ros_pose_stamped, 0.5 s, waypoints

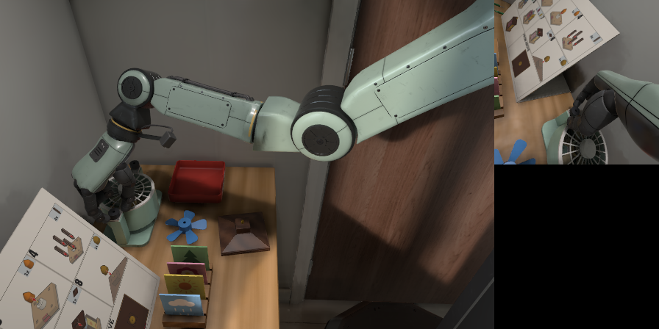R 764 -90 862, 0 0 -100, 74 67 0, 13, tips 20 34 148, 21 78 150, 8 54 78, -14 51 69. Base. Camera 468 411 1426, 3 -76 -65, -100 -4 0
pose: {position: {x: 0.7638, y: -0.0897, z: 0.8621}, orientation: {x: -0.408, y: -0.913, z: -0.001, w: 0.002}}
gripper: {position: 0.0132}
thumb: {thumb_x: 0.0197, thumb_y: 0.0335, thumb_z: 0.1479}
index: {index_x: 0.0215, index_y: 0.0781, index_z: 0.1499}
middle: {middle_x: 0.0083, middle_y: 0.0535, middle_z: 0.0777}
ring: {ring_x: -0.0137, ring_y: 0.0508, ring_z: 0.0691}
base: {forward: 0.0000, left: 0.0000, turn_left: 0.000}

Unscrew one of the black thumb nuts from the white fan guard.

pose: {position: {x: 0.7647, y: -0.0891, z: 0.8616}, orientation: {x: -0.545, y: -0.839, z: -0.002, w: 0.003}}
gripper: {position: 0.0135}
thumb: {thumb_x: 0.0198, thumb_y: 0.0332, thumb_z: 0.1480}
index: {index_x: 0.0205, index_y: 0.0791, index_z: 0.1499}
middle: {middle_x: 0.0083, middle_y: 0.0524, middle_z: 0.0879}
ring: {ring_x: -0.0136, ring_y: 0.0484, ring_z: 0.0786}
base: {forward: 0.0006, left: 0.0000, turn_left: 0.001}
